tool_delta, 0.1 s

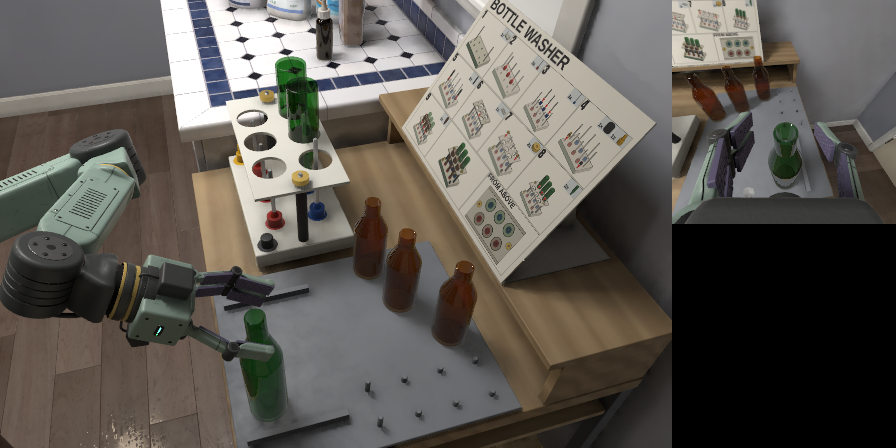R -92 564 401, 86 50 12, 14 1 -99, 77. Base. Camera 1582, 0 70 71, 100 -1 0

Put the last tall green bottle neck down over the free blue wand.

R499500500500500500500 B500500500
